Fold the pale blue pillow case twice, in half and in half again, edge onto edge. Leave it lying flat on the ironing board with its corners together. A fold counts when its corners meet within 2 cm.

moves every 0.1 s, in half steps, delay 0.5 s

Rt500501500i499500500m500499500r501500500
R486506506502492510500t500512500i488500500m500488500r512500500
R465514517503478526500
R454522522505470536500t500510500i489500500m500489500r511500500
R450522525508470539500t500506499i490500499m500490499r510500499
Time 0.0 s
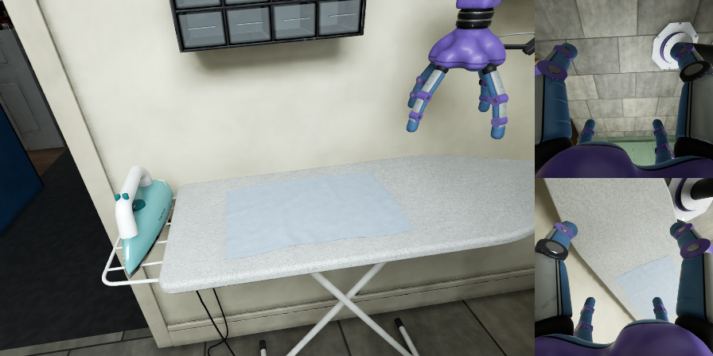C531 R598566419500600500408500460195t500390679i609500679m500609679r391500679 L451566225500600500565500576195t500610679i610500679m500390679r390500679

R448522524510470540500t500505500i489500500m500489500r511500500
R448524521512472539500t500505500i489500500m500489500r511500500
R448528520514474540500t500507500i488500500m500488500r512500500
R449528518514476540500t500508500i489500500m500489500r511500500
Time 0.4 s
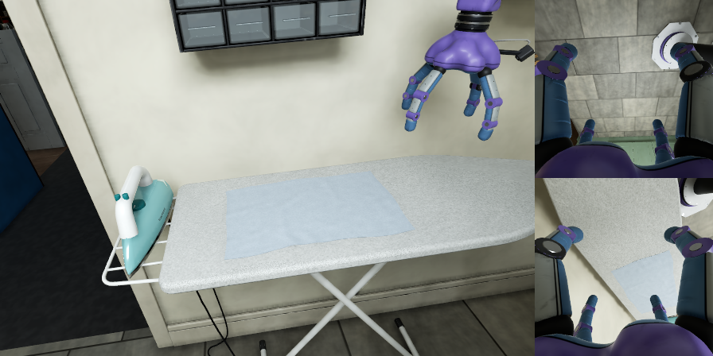C531 R592569421485599501415488449175t500402679i597500679m500597679r403500679 L452566225500600500565500576195t500610679i610500679m500390679r390500679

R452526517517478539500t500509500i489500500m500489500r511500500
R453524515519482538500t500509500i488500500m500488500r512500500
R457524510521484539500t500509500i488500500m500488500r512500500
R458524509524488538500t500509500i488500500m500488500r512500500
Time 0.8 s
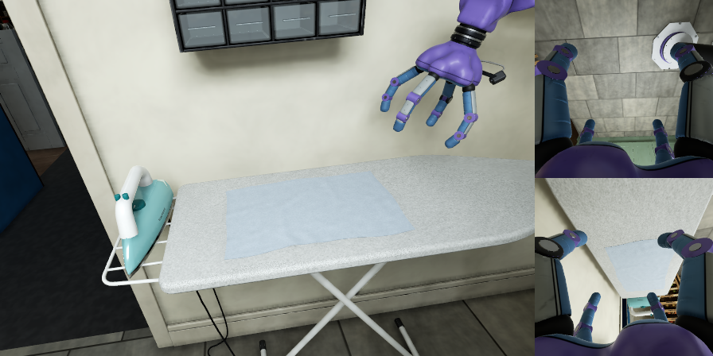C531 R580573426458591502434471431156t500409679i584500679m500584679r416500679 L451566225500600500565500576195t500610679i610500679m500390679r390500679

R458522504525492536500t500509500i488500500m500488500r512500500
R460520501526494535500t500509500i488500500m500488500r512500500
R464518496525498532500t500511500i488500500m500488500r512500500
R470516492525502530500t500512500i488500500m500488500r512500500
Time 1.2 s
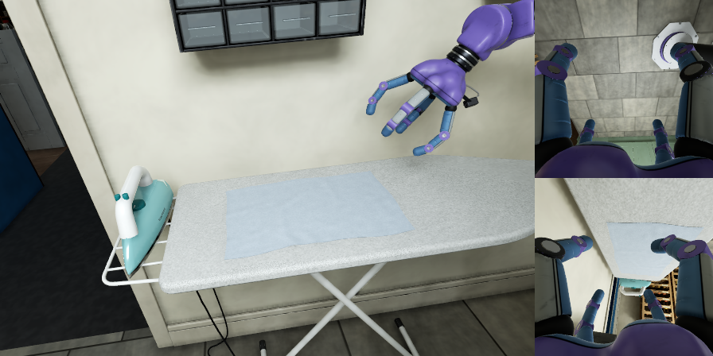C531 R570578429435576505453466418131t500420679i571500679m500571679r429500679 L451566225500600500565500576195t500610679i610500679m500390679r390500679

R474514490525506527500t500512500i494500500m500494500r506500500
R475512483528510525500t500512500i494500500m500494500r506500500
R473510478530516521500t500512500i497500500m500497500r503500500
R476512471527520513500t500506498i488500497m500488497r512500497
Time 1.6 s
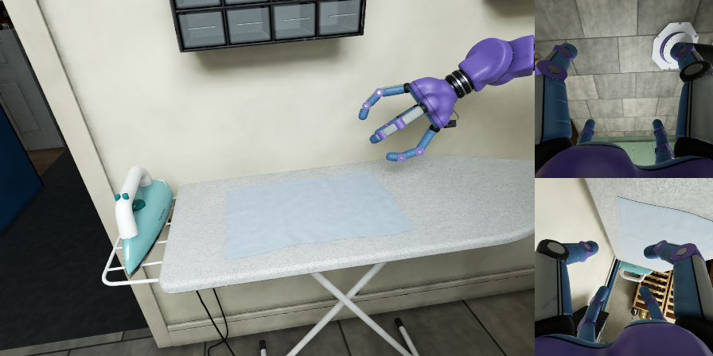C531 R561581429418556513466471411105t500432679i557500679m500557679r443500679 L451566225500600500565500576195t500610679i610500679m500390679r390500679

R483512467521524508500t500503500i499500500m500499500r501500500
R490512466513524500500t500508498i490500497m500490497r511500497
R492514465508524493500t500500501i505500501m500505501r495500501
R495518469502522486500t500501501r496500501
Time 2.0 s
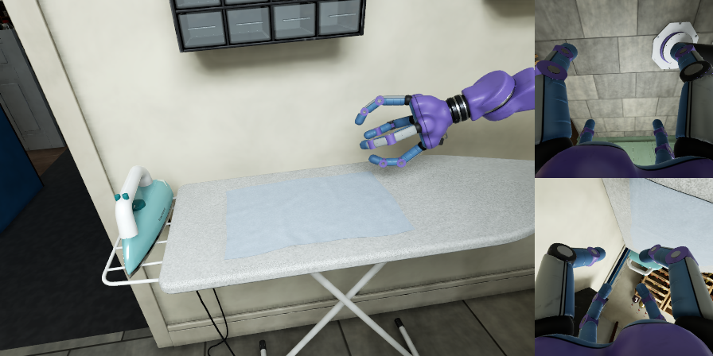C531 R556583427412539525465482408085t500445679i549500679m500549679r451500679 L451566225500600500565500576195t500610679i610500679m500390679r390500679

R498520468496522480500t500498501
R501518470490518475500
R504516478484514472500
R506516483480512473500
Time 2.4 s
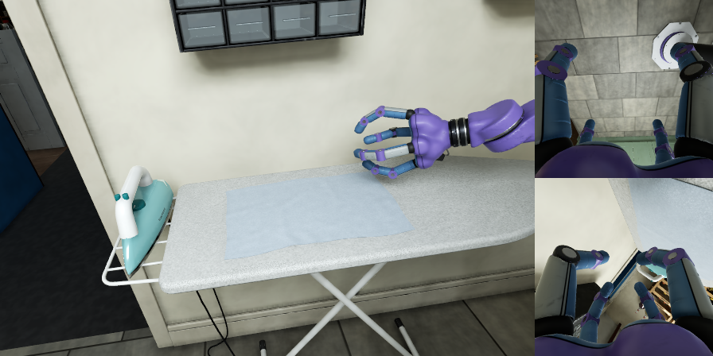C531 R553585420417532546449493414068t500454678i541500677m500541677r459500677 L451566225500600500565500576195t500610679i610500679m500390679r390500679

R506516483476508471500
R504514487474504472500
R503512490472500471500
R503512495471498473500
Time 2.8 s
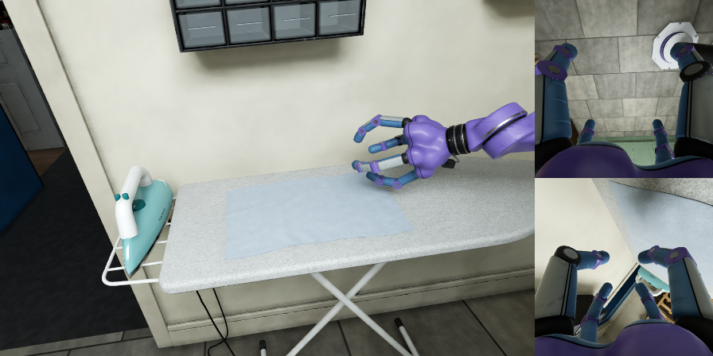C531 R554589415431548554438498422076t500452679i548500679m500548679r453500679 L451566225500600500565500576195t500610679i610500679m500390679r390500679

R502512496470496474500
R504512500470496474500
R506514501467494475500
R507514503467492475500
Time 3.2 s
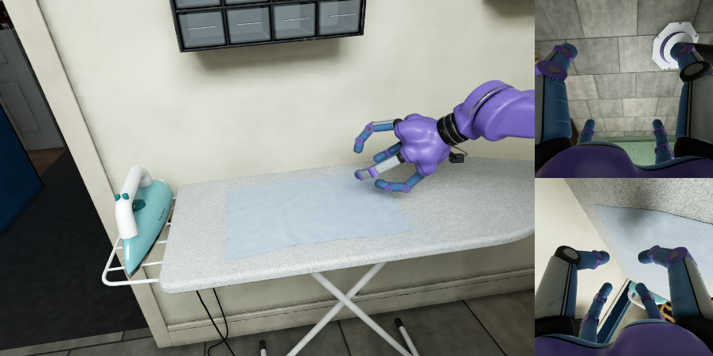C531 R555593412444569546434497424076t500452679i548500679m500548679r453500679 L451566225500600500565500576195t500610679i610500679m500390679r390500679

R506516505469492476500
R502514505469490476500
R500512504470488479500
R500506504480492486500
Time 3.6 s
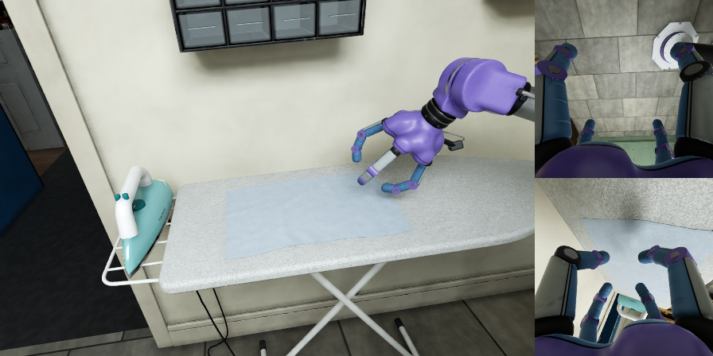C531 R556596410455584529437493423076t500452679i548500679m500548679r453500679 L451566225500600500565500576195t500610679i610500679m500390679r390500679

R501504503
R502502501497500496500
R502502501
hold
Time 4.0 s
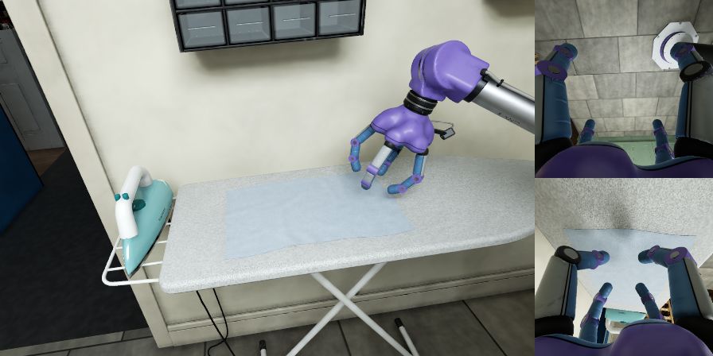C531 R557599409469595502442483420076t500452679i548500679m500548679r453500679 L451566225500600500565500576195t500610679i610500679m500390679r390500679

hold
R510520503502500501500
R519536502
R515530501
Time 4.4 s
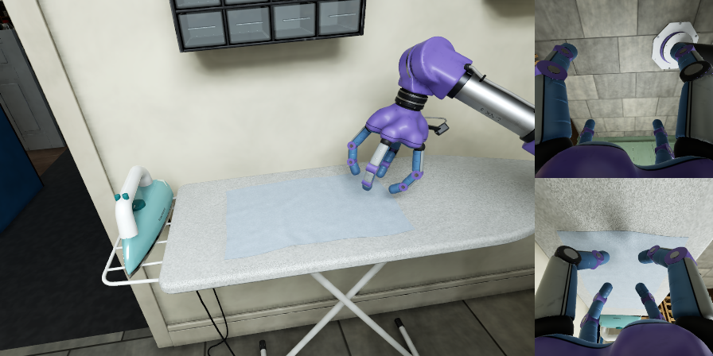C531 R557600410472596498443482420076t500452679i548500679m500548679r453500679 L451566225500600500565500576195t500610679i610500679m500390679r390500679

hold
R500500500
hold
hold
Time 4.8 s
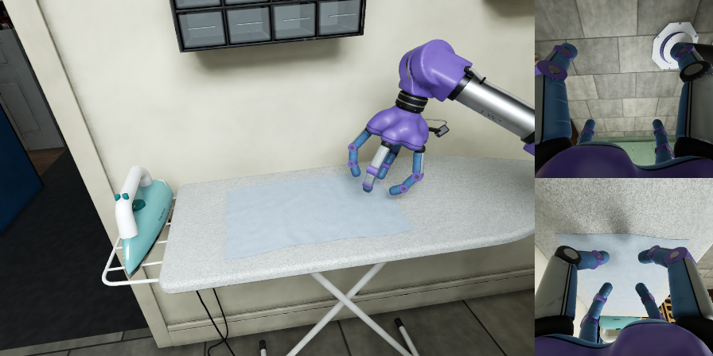C531 R559603410472596498443482420076t500452679i548500679m500548679r453500679 L451566225500600500565500576195t500610679i610500679m500390679r390500679

R497502501
R496506500
R496510500
R494512499
